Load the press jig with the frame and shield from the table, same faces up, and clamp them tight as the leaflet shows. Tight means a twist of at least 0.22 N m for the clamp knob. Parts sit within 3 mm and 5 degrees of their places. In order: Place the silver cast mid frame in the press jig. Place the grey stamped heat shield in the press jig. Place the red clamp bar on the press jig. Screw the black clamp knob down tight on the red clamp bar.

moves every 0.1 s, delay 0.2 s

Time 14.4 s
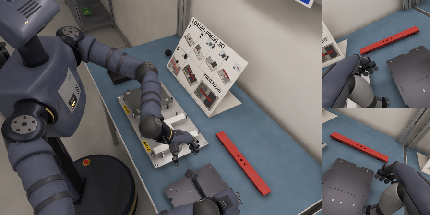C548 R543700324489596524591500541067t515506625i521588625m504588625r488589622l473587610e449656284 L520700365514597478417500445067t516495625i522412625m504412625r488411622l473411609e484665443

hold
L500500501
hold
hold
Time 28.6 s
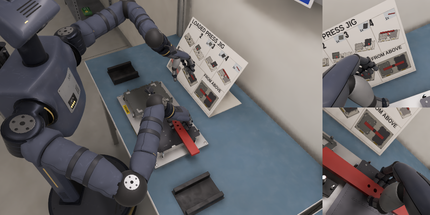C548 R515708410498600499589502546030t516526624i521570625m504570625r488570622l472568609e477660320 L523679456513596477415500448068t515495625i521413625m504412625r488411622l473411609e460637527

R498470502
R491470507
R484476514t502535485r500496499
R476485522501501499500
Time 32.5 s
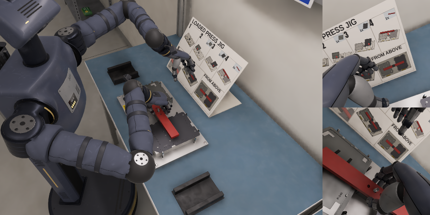C548 R495706429502600499586498550034t516523624i521572626m504572626r487571622l472567609e482660336 L523679456513597477415500448068t515495625i521413625m504412625r488411622l473411609e460638527

R500476500t500485500i500513500m500513500r500513500l500516500e503484501
R500480500t500488500i500509500m500509499l501512500
R500488500r500506500
Rl500503500
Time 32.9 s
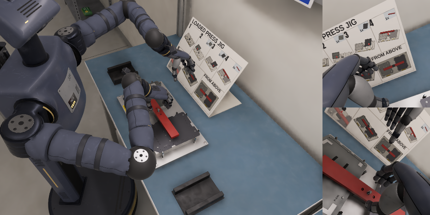C548 R495696429503600500586498550055t515512624i521583626m504582626r487581622l472582610e483656336 L523679456513596477415500448068t515495625i521413625m504412625r488411622l473411609e460637527

hold
hold
Rt500501500 B500500501
B500500505
B500500512
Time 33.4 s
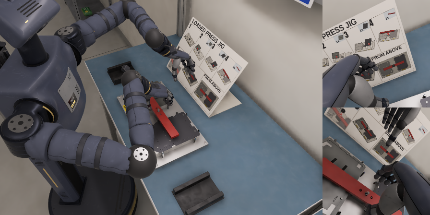C548 R494695429503600500586498550061t515509624i521585625m504584625r487585622l472587610e484654336 L523679456513597477415500448068t515495625i521413625m504412625r488411622l473411609e460637527

B500500521
B500500530
L499500502 B501500538
B501500546
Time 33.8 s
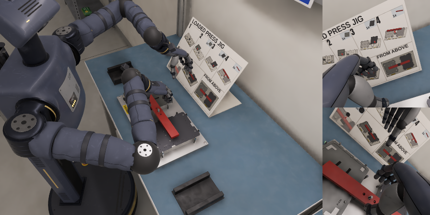C548 R493695434503600500584498554060t515509624i521585625m504584625r487585622l472587610e486654340 L521679462514597478417500444068t515495625i521413625m504412625r488411622l473411609e456637530

R500500501 B500500553
B500500559
B501500563
B501500569
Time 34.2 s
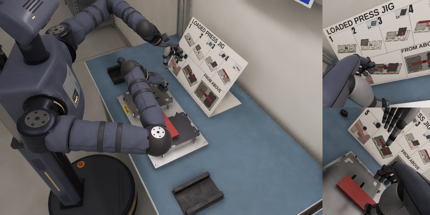C548 R488695450502600500575498566060t515509624i521585625m504584625r487585622l472587610e495654354 L511679482517597480426500432068t515495625i521413625m504412625r488411622l473411609e438637538

L500500500 B500500574
B500500577
R498499500 L498499501 B501500578
B501500579
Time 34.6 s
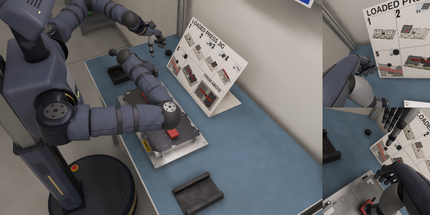C548 R477695470502600501559498581060t515509624i521585625m504584625r487585622l472587610e503654378 L492679507521597485443500418068t515495625i521413625m504412625r488411622l473411609e409637546

B501500580
B501500580
B501500579
B501499576
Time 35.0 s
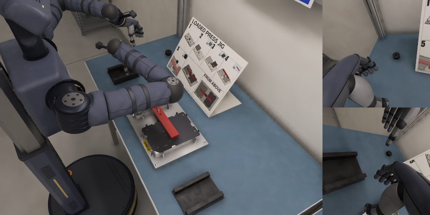C548 R459695490502600501537498593060t515509624i521585625m504584625r487585622l472587610e507654407 L464679529524596490465500407068t515495625i521413625m504412625r488411622l473411609e375637547

B501499572
L501500499 B501499568
B501499563
B501499557
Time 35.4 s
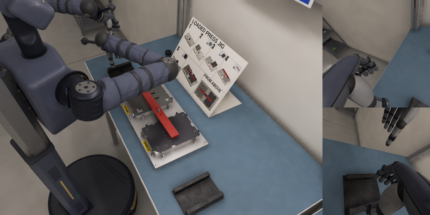C548 R437695504502600502515498599060t515509624i521585625m504584625r487585622l472587610e504654435 L434679544526596496487500401068t515495625i521413625m504412625r488411622l473411609e342637540

B501499550
R501500500 B501499543
B501499536
B501499528
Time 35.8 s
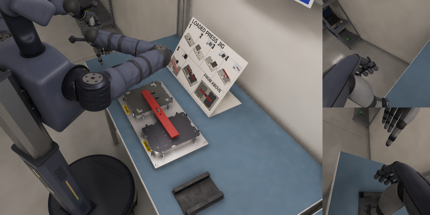C548 R420695511502600502498498600060t515509624i521585625m504584625r487585622l472587610e497654455 L410679550526596501504500400068t515495625i521413625m504412625r488411622l473411609e320637530

R501500499 L502500499 B500499519
B500499510
hold
hold
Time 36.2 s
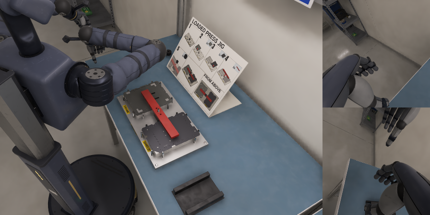C548 R412695514501600502490498599060t515509624i521585625m504584625r487585622l472587610e493654465 L399679551526596503512500401068t515495625i521413625m504412625r488411622l473411609e309637523

R501500500
hold
L500499500
hold
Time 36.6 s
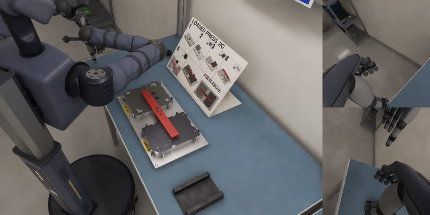C548 R413695514501600502490498599060t515509624i521585625m504584625r487585622l472587610e493654465 L400679551526597503512500401068t515495625i521413625m504412625r488411622l473411609e309637523

hold
hold
R514501505500502500500t500502500r500496500l500496500 B500500500
R529501511500505500500t500511500i500495500m500498500
R540502515500506500500t500504500i500497500m500497500r500497500l500499499
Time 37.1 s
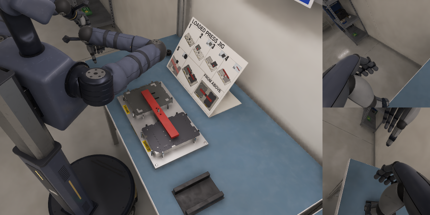C548 R413695514501600502490498599060t515509624i521585625m504584625r487585622l472587610e493654465 L400679551526597503512500401068t515495625i521413625m504412625r488411622l473411609e309637523

R546503517500506501500t500509500i500495500l500499499
R547503518500507501500t500497500i500499500m500498500
R547502518500508500500l500499500e520496481
R546502518500507500500m500499500
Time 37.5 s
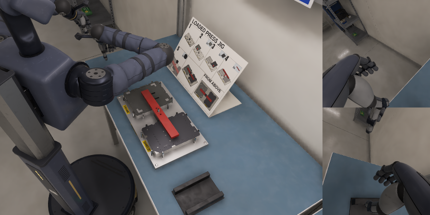C548 R429696520501600502499498600051t515516624i521581626m504582625r487581622l473584609e502654458 L400679551526596503512500401068t515495625i521413625m504412625r488411622l473411609e309637523

R547502519500507500500
R547503518500508500500
R547503518500507500500
R547503518500507500500
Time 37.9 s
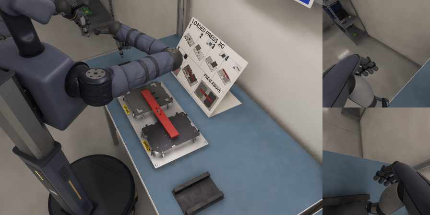C548 R453697529501600501511499599052t515513624i521580626m504581625r487581622l473583609e511654448 L400679551526596503512500401068t515495625i521413625m504412625r488411622l473411609e309637523

R547502518500508500500e506495493
R547502518500507500500
R547502518500507500500
R547503518500508500500
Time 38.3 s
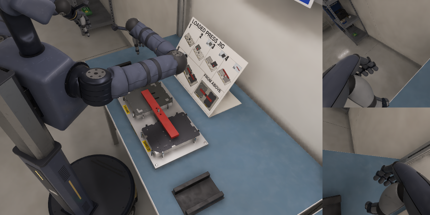C548 R471698536500600501521499598052t515513624i521580626m504581625r487581622l473583609e513653445 L400679551526596503512500401068t515495625i521413625m504412625r488411622l473411609e309637523

R547502519500508500500
R546502518500507500500
R545502517500507500500
R539502515501506500500
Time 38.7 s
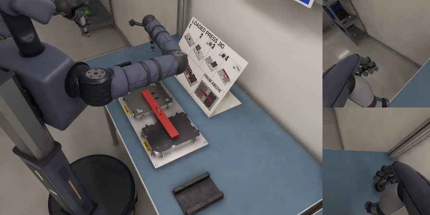C548 R493699544500600500532500595052t515513624i521580626m504581625r487581622l473583609e513653445 L400679551526596503512500401068t515495625i521413625m504412625r488411622l473411609e309637523

R530501512501505499500
R515501506
R504500502
hold
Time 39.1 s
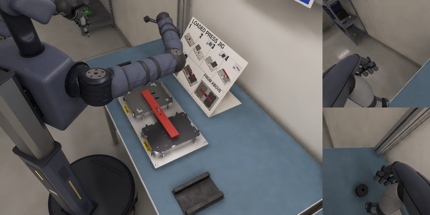C548 R510700550500600500541500591052t515513624i521580626m504581625r487581622l473583609e511653448 L400679551526597503512500401068t515495625i521413625m504412625r488411622l473411609e309637523

hold
R494514504e496503504
R489528507e492509508
R491533506
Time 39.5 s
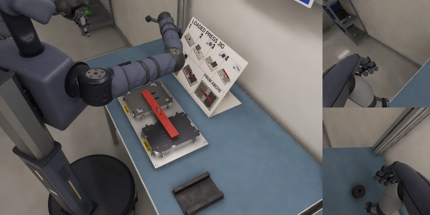C548 R511701551500600500541500591052t515513624i521580626m504581625r487581622l473583609e510653449 L400679551526596503512500401068t515495625i521413625m504412625r488411622l473411609e309637523

R497532502t500504500i500496500m500496500r500496500l500495500
R499524500t500512500i500488500m500488500r500488500l500487500
R501516499i500488500r500488500l500487500
R500508499t500511500i500488500m500488500r500488500l500489500
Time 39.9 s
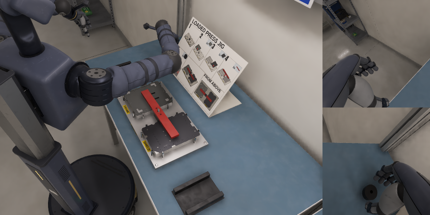C548 R508714553500600500541500591051t515514624i521580626m504580625r487580622l473582609e508658451 L400679551526596503512500401068t515495625i521413625m504412625r488411622l473411609e309637523

Rt500502500i500499500m500495500r500495500l500495500
Rt501512497i499492498m500498499r500496500
Rt502527491i499486495m501495497
R500501500t504538485i499479493m501492496
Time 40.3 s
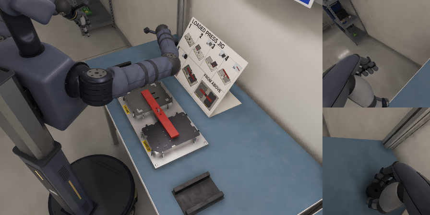C548 R508718553500600500541500591032t515522625i521570626m504569626r487566622l473567609e507660451 L400679551526596503512500401068t515495625i521413625m504412625r488411622l473411609e309637523

Rm501491497
R500495500i499476492m500488496r500498500l500498500
R500488500m500487496
R500476500
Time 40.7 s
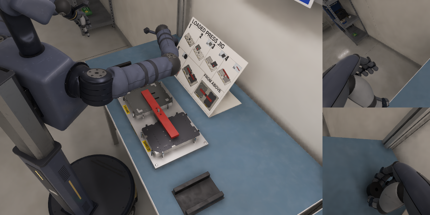C548 R508718553500600500541500591029t516526624i522570626m504570625r487565622l473567609e507660451 L400679551526596503512500401068t515495625i521413625m504412625r488411622l473411609e309637523

R499467498500498500500
R497463492500494500500e511482492
R495465485500489500500e516482484
R496473479500485500500t503533487
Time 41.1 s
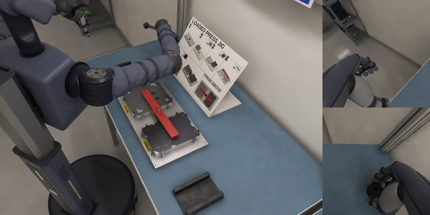C548 R508709553500600500540500592029t516526624i522570626m503570625r487563622l473565609e509657450 L400679551526597503512500401068t515495625i521413625m504412625r488411622l473411609e309637523

R496482475500483501500
R496490472499482501500t503532488i498477493
R497497470499481500500
R497500470500481500500t503531488i498478493m502488496
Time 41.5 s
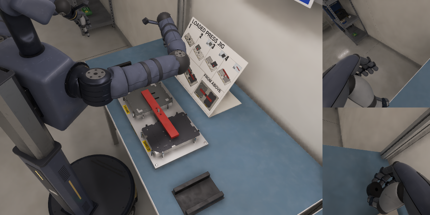C548 R505697544500600501520499598029t516526624i522570626m503570625r487563622l473565609e516651441 L400679551526596503512500401068t515495625i521413625m504412625r488411622l473411609e309637523

R497500470500482501500t503530489
R497500470499482501500m501489496
R498500470499482501500t502529489i498479493
R498500470500482501500
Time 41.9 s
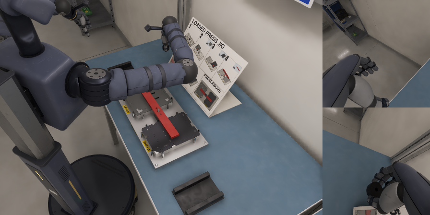C548 R504696529500600500489500599029t516526624i522570626m504570625r487563622l473565609e523652426 L400679551526596503512500401068t515495625i521413625m504412625r488411622l473411609e309637523

R497500470500482500500
R497499471500482500500e506496478
R497500470499482500500e505496479
R498499470499482500500
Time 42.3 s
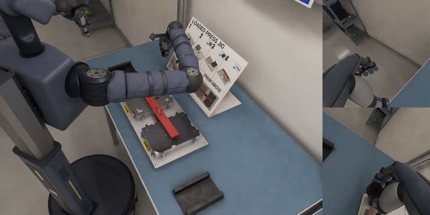C548 R503695518501600501465500594029t516526624i521570626m503570625r487563622l473565609e525653418 L400679551526596503512500401068t515495625i521413625m504412625r488411622l473411609e309637523

R498499471499482501500
R498500471499482501500
R498500471500482500500
R497500470500482500500
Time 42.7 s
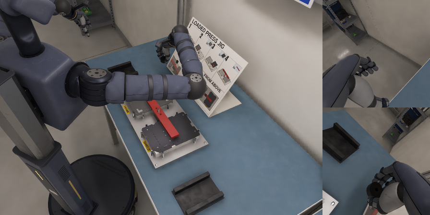C548 R501695505500600500440500580029t516526624i521570626m503570625r487563622l473565609e527652409 L400679551526596503512500401068t515495625i521413625m504412625r488411622l473411609e309637523

R497499470499482500500
R498499471499482500500
R498499471499482501500
R498500471499483501500
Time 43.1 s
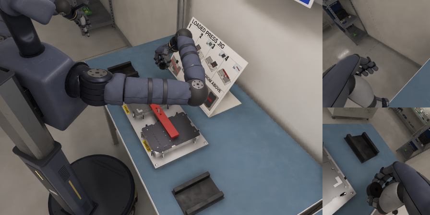C548 R500695491501600500421500561029t516526624i521570626m503570625r487563622l473565609e528652401 L400679551526596503512500401068t515495625i521413625m504412625r488411622l473411609e309637523

R498500470500483500500
R497499470500482500500
R497499471499482500500
R498500471499482500500
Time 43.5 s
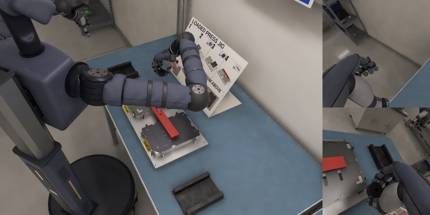C548 R499695478500600501407500537029t516526624i521570626m503570625r487563622l473565609e528651394 L400679551526597503512500401068t515495625i521413625m504412625r488411622l473411609e309637523

R498500471499482500500e500493487
R498499471499482500500
R497498471500482500500
R497499471500482500500
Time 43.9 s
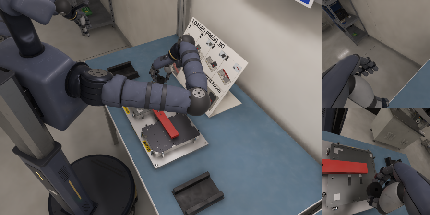C548 R498695465500600500400500510029t516526624i521570626m503570625r487563622l473565609e528649388 L400679551526597503512500401068t515495625i521413625m504412625r488411622l473411609e309638523

R498500471499483500500
R498500471499483500500
R497500471499482500500
R497499471499482500500
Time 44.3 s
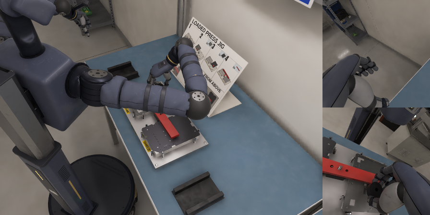C548 R497694452500600501402500482029t516526624i521570626m503570625r487563622l473565609e527648383 L400679551526596503512500401068t515495625i521413625m504412625r488411622l473411609e309638523

R498500471500482500500
R498502471500482500500
R497503472499483500500
R497503477499486500500
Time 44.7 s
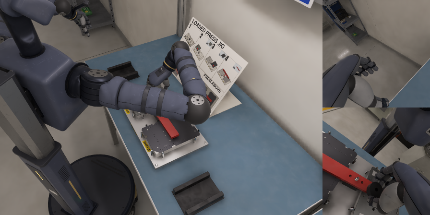C548 R496694439500600501410501456029t516526624i521570626m503570625r487563622l473565609e525646376 L400679551526596503512500401068t515495625i521413625m504412625r488411622l473411609e309638523

R499503483499489500500
R499502491
hold
R500501500500500500500t501530489i499478493m502488496
